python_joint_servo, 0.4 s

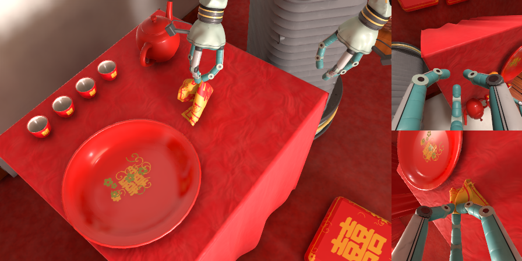R joints 104 72 -94 123 -146 112 46, 472 -418 145, 39 -25 -88, -74 48 -47, 2, tips 0 -11 143, 8 2 141, -7 3 141. L joints 94 14 -83 94 -110 85 28, 499 -90 143, 7 -42 -90, 88 -40 25, 30, tips 0 23 147, 20 -12 146, -20 -12 147. Torso joints 190. Camera 1092 -439 831, -55 -1 -83, 10 99 -7
right.servo_j([1.814, 1.251, -1.647, 2.146, -2.550, 1.956, 0.804])
right.gripper.move(0.002)
right.move_thumb(0.000, -0.011, 0.143)
right.move_index(0.008, 0.002, 0.141)
right.move_middle(-0.007, 0.003, 0.141)
left.servo_j([1.635, 0.249, -1.457, 1.632, -1.923, 1.483, 0.489])
left.gripper.move(0.030)
left.move_thumb(0.000, 0.023, 0.147)
left.move_index(0.020, -0.012, 0.146)
left.move_middle(-0.020, -0.012, 0.147)
torso.move(0.190)

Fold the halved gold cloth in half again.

right.servo_j([1.825, 1.183, -1.699, 2.106, -2.607, 2.049, 0.811])
right.gripper.move(0.018)
right.move_thumb(0.000, 0.009, 0.130)
right.move_index(-0.017, -0.010, 0.121)
right.move_middle(0.018, -0.010, 0.121)
left.servo_j([1.635, 0.250, -1.457, 1.631, -1.922, 1.483, 0.488])
left.move_thumb(0.000, 0.023, 0.146)
